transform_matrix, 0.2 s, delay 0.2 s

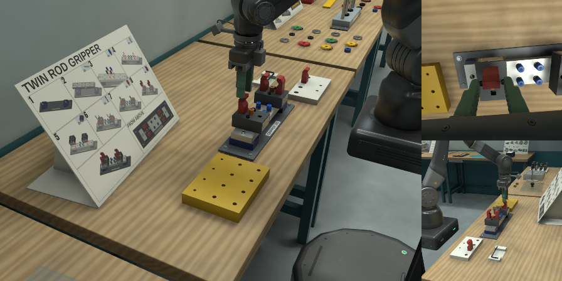R 434 251 144, 0 0 -100, 1 -100 0, 34. Base. Camera 53 1173 616, 39 -75 -53, -88 -47 1
matrix: 1.000 0.008 0.003 0.434 0.008 -1.000 0.003 0.251 0.003 -0.003 -1.000 0.144; gripper: 0.034
base: 0.000 0.000 0.000

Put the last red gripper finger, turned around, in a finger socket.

matrix: 1.000 0.008 0.001 0.424 0.008 -1.000 0.002 0.175 0.001 -0.002 -1.000 0.173
